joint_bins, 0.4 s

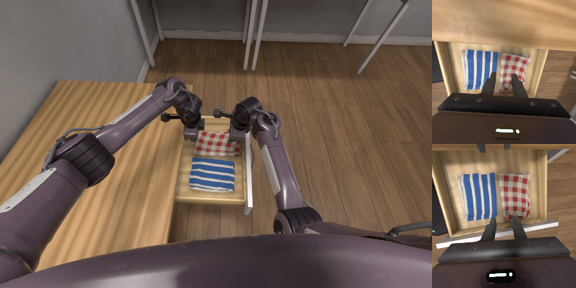R joints 18 -5 0 77 -31 -80 -49, 581 -111 921, 22 18 -96, 97 -18 19, 34. L joints 58 6 -66 47 -67 -42 14, 602 36 921, 20 1 -98, 97 -16 20, 34. Torso joints 888. Base. Head -6 57. Camera 127 -7 1585, 53 -5 -84, -10 -100 0

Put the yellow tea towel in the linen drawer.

102 122 120 159 142 117 152 85 129 132 124 136 114 136 110 86 128 128 128 128 128 128
